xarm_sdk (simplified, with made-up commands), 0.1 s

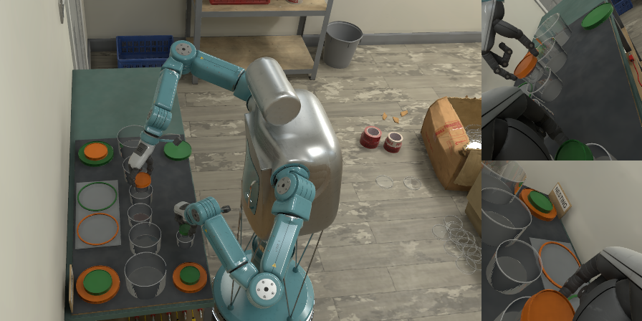R 512 -49 116, 0 2 -100, 76 65 1, 39, tips 14 8 124, 15 81 125, 6 45 63. L 386 155 89, 1 -2 -100, -50 87 -2, 24, tips 15 -18 124, 16 -68 125, 6 -45 63. Base. Camera 565 1296 1515, -20 -69 -69, -98 19 10
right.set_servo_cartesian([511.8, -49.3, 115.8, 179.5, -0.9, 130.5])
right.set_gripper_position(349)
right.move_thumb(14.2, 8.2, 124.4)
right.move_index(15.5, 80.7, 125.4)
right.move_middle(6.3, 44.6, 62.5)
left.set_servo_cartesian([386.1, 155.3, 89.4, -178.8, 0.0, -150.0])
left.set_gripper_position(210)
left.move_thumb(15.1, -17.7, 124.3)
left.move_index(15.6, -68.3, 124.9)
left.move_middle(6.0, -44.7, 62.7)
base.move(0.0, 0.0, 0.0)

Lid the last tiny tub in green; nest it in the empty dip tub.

right.set_servo_cartesian([512.9, -49.2, 116.0, 179.5, -0.9, 130.5])
right.set_gripper_position(218)
right.move_thumb(16.4, 36.1, 120.4)
right.move_index(17.4, 53.0, 119.4)
right.move_middle(6.3, 44.7, 62.5)
left.set_servo_cartesian([385.9, 155.3, 72.7, -178.9, 0.0, -150.0])
left.set_gripper_position(76)
left.move_thumb(16.9, -44.4, 117.6)
left.move_index(18.9, -43.7, 116.2)
